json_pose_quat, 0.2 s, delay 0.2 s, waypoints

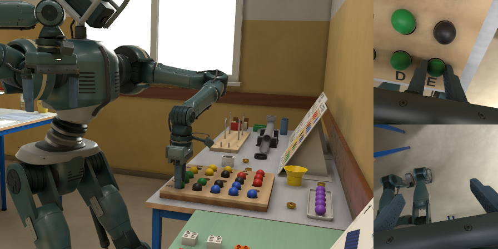R 289 -300 302, 0 0 -100, 0 -100 0, 110. L 393 79 41, 0 0 -100, 34 -94 0, 27. Base. Camera 1101 -888 431, -57 80 -17, 81 59 4
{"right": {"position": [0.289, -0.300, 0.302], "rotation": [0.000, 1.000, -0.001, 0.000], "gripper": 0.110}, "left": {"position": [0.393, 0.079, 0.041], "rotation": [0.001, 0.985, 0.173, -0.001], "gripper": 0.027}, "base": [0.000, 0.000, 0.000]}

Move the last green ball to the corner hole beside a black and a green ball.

{"left": {"rotation": [0.000, 0.985, 0.172, -0.002], "gripper": 0.038}, "base": [0.000, -0.001, 0.000]}
